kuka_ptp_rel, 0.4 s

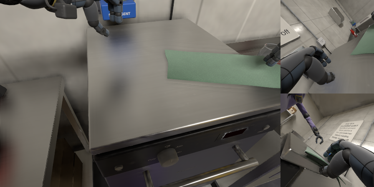R joints 17 48 -10 50 142 -85 -107, 435 -432 1139, 38 69 -61, 30 53 79, 28, tips 17 17 105, 26 61 106, 7 61 106. L joints 86 14 -109 71 39 -8 57, 599 -50 1221, 30 -36 -88, -57 68 -47, 29, tips 17 -18 105, 26 -62 107, 7 -62 107. Torso joints 614. Head -15 44. Camera 214 -23 1353, 69 -19 -70, -26 -97 0

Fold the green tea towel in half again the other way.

R: PTP_REL {A1 -0.39, A2 -0.91, A3 2.80, A4 0.11, A5 -2.39, A6 -0.89, A7 0.61}
R: GRIP(19.0)
R: SET_thumb({thumb_x 0.1, thumb_y -1.7, thumb_z 0.1})
R: SET_index({index_x 0.0, index_y -6.0, index_z 0.0})
R: SET_middle({middle_x 0.0, middle_y -6.0, middle_z 0.0})
L: PTP_REL {A1 0.10, A2 0.04, A3 -0.02, A4 0.11, A5 0.04, A6 -0.05, A7 0.02}
